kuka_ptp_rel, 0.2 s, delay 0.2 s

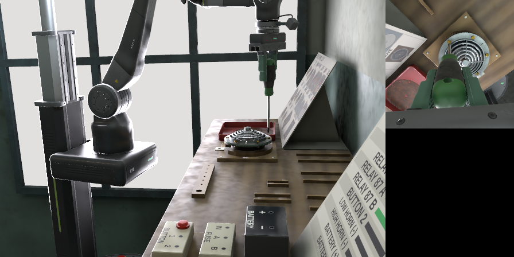R joints -3 34 59 0 86 27, 621 -37 232, 0 0 -100, -41 -91 0, 31. Torso joints 424. Base. Camera 893 -1253 378, -38 90 -23, 93 38 -4

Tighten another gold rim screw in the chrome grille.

PTP_REL {A1 -0.03, A2 0.30, A3 -0.57, A4 -0.05, A5 0.40, A6 -24.33}
GRIP(21.5)
